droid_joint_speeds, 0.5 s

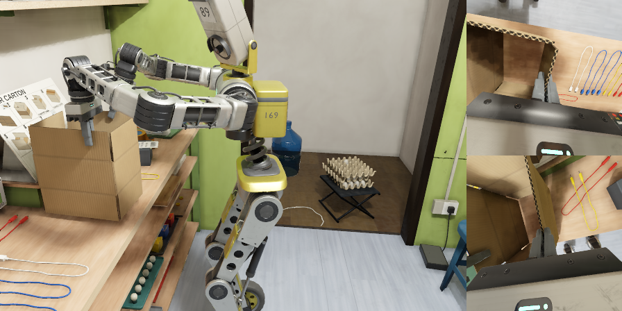R joints 97 8 -73 91 77 -100 98, 462 41 302, 36 8 -93, -27 -94 -19, 3. L joints 104 43 -86 85 99 -106 -152, 486 240 282, -3 2 -100, 26 97 1, 3. Torso joints 428. Base. Camera 151 1315 675, -7 -92 -38, -100 7 1

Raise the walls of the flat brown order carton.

[0.00, -0.03, -0.01, 0.01, 0.01, -0.02, 0.02, 1.00, -0.02, 0.05, 0.01, 0.08, 0.02, 0.01, 0.02, 1.00, 0.000, 0.001, 0.000, 0.000]
